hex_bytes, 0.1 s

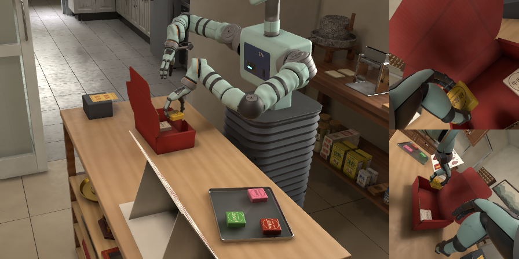R -88 680 1837, -5 98 -17, -31 -18 -93, 61, tips 13 3 105, 17 76 106, 3 77 105. L -45 749 1594, 1 100 -1, 83 0 55, 52, tips 13 -7 104, 18 -72 106, 3 -71 105. Base. Camera 877, 2 46 89, 100 -5 0

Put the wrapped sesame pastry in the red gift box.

8008008008008008003D58008008008008008008008008008C98108617F980687B89D7F97F47FA800800800800800800800800800
